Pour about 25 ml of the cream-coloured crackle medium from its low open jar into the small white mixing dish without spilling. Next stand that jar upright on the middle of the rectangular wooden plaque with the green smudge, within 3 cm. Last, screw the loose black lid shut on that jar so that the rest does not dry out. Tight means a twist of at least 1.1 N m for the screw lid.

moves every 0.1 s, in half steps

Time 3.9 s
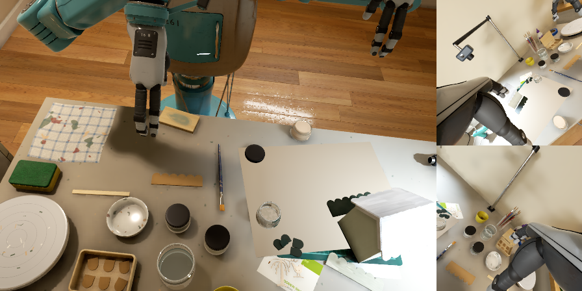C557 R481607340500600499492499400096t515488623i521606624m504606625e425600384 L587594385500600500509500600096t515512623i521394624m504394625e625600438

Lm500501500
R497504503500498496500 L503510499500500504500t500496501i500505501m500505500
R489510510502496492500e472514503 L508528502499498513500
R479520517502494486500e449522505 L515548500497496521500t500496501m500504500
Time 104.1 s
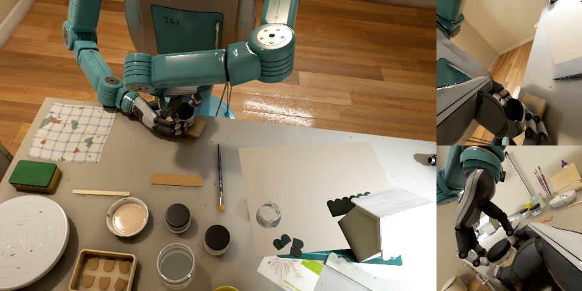C557 R487674386596521517519492402047t515515624i521576625m504577626e399671463 L489668386501600501427501431048t515485624i521422625m504421625e536604375

Lt500488498i500507499m500505499
L502504501t500496500i500502500m500502500
L502500501t500501500i500499500m500499500
L500494500t500501500i500498500m500498500
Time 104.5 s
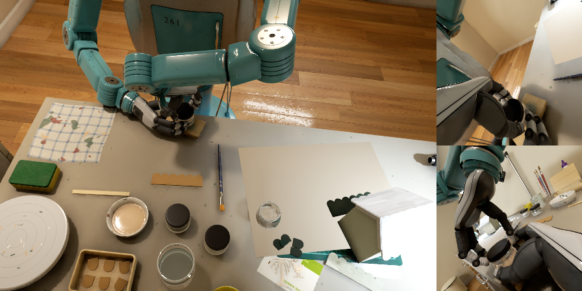C557 R487674386596521517519492402047t515515624i521576625m504577626e399671463 L489667386501600501427501431050t515486624i522421625m504421625e536604375

L500486500501500498500t500501500i500498500m500497500
L500478500t500502500i500497500m500497500
L500476500t500502500i500497500
L500484500t500502500
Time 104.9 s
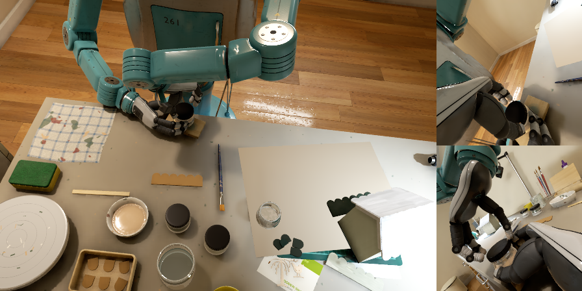C557 R487674386596521517519492402047t515515624i521576625m504577626e399671463 L489663386501600501427502431056t515489624i522418625m504418625e536602375

Lm500499500
Li499499500
L500500500
hold
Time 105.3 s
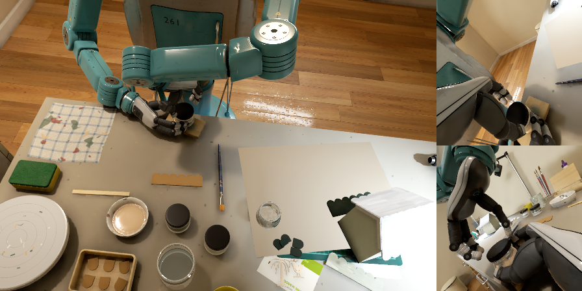C557 R487674386596521517519492402047t515515624i521576625m504577626e399671463 L489663386501600501427502431058t515490624i521417625m504417625e536602375

Lt500497500i500503500m500502500
Lt500494500i500505500m500505500
Li500505500
Lt499500500i500501500m500501500
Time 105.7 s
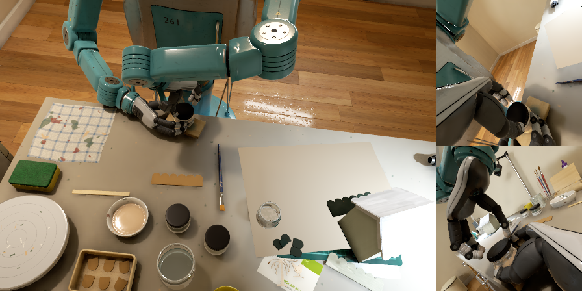C557 R487674386596521517519492402047t515515624i521576625m504577626e399671463 L489663386501600501427502431049t515485624i521421625m504421625e536602375

Lt500495500i500504500m500502500
Lt500499500i500501500
Lt500496500i500502500
Lt501490498i500507499m500504499
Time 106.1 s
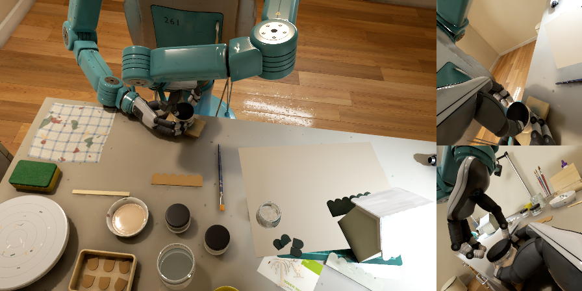C557 R487674386596521517519492402047t515515624i521576625m504577626e399671463 L489663386501600501427502431045t515483624i521423625m504423625e536602375

Lt500499500i500501500m500501500
Lt500503500i500498500
hold
hold
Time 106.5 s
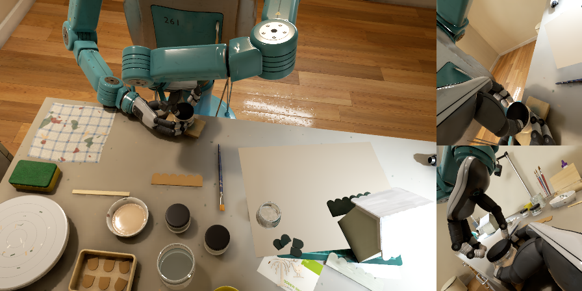C557 R487674386596521517519492402047t515515624i521576625m504577626e399671463 L489663386501600501427502431043t515482624i521424625m504424625e536602375

hold
L500502500
L498506499
L498508499
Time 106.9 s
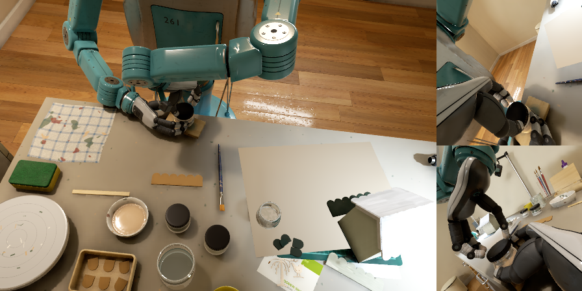C557 R487674386596521517519492402047t515515624i521576625m504577626e399671463 L489663386502600501427502431044t515483624i521423625m504424625e536602375

L500508500
L500508500
L500510500
L500512500
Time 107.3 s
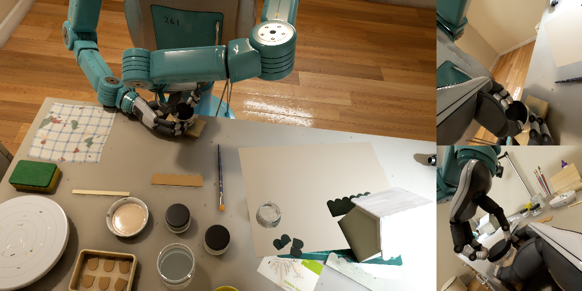C557 R487674386596521517519492402047t515515624i521576625m504577626e399671463 L489664386501600501427502431045t515483624i521423625m504424625e536602375

L500514500t500500501
L500514500i500501501
hold
Lt500497500i500501500
